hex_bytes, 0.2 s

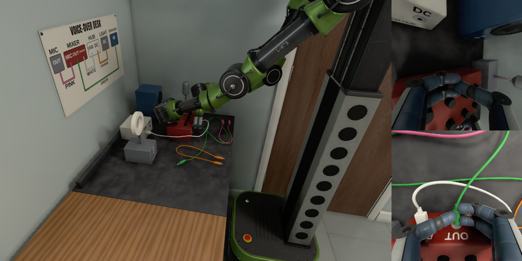R 26 651 1048, -5 100 1, -10 0 -100, 2, tips 0 -9 126, 12 9 130, -12 10 131. L -114 599 1064, -4 77 64, 24 -61 75, 0, tips 0 4 128, 12 -3 130, -12 1 127. Base. Camera 688, 1 54 84, 100 -2 0

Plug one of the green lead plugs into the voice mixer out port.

7EF7F9803800800800FFF80080D7E9800800800800800800800800800800800800FFF800800800800800800800800800800800800
